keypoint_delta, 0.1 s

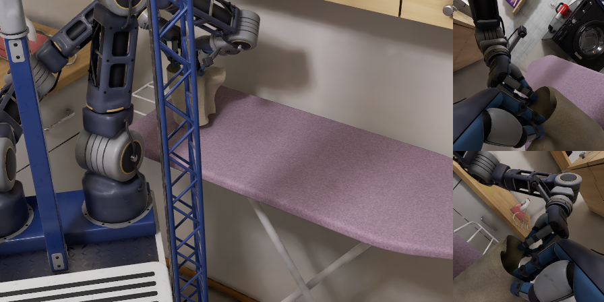R -94 859 1671, -19 96 22, -64 -29 71, 0, tips 12 26 104, 20 37 104, 5 38 106, -9 36 47. L -147 859 1712, 25 96 -15, -82 29 48, 0, tips 13 -33 105, 22 -40 105, 3 -40 105, -8 -36 47. Camera 1906, -1 55 83, 100 3 0

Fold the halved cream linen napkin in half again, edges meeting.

R495502511486496502483495498t503520493i496493497m498490494r500500500 L496502510501498489505493480t502478490i494510495m501509495r500501501
